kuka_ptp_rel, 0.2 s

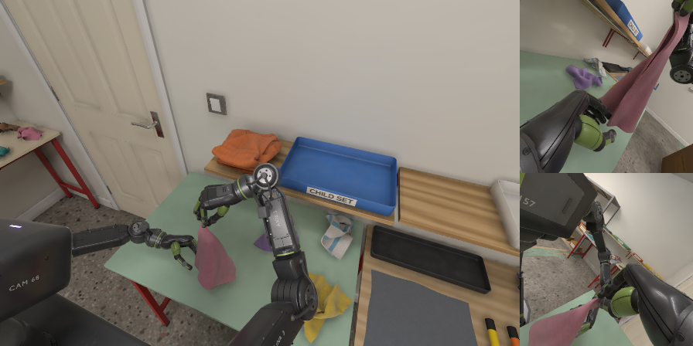R joints 62 15 -34 85 -69 101 127, 407 -2 353, -22 36 -91, -48 77 42, 0, tips 15 37 125, 23 48 125, 4 50 125, -13 47 121, -28 49 109. L joints 30 50 -58 98 130 -38 -12, 379 61 129, -47 -80 -38, -86 50 0, 19, tips 15 -29 124, 21 -63 125, 4 -63 125, -13 -63 122, -28 -66 109. Torso joints 450. Base. Camera 65 -306 923, 69 28 -67, 38 -92 0

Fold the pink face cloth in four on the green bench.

L: PTP_REL {A1 0.62, A2 -0.75, A3 -0.16, A4 -0.87, A5 -0.25, A6 -0.25, A7 0.31}
L: GRIP(11.9)
L: SET_thumb({thumb_x 0.1, thumb_y -2.1, thumb_z 0.0})
L: SET_index({index_x 0.0, index_y 4.2, index_z 0.1})
L: SET_middle({middle_x 0.0, middle_y 4.3, middle_z 0.1})
L: SET_ring({ring_x 0.0, ring_y 5.1, ring_z 0.1})
L: SET_little({little_x -0.1, little_y 4.3, little_z 0.0})
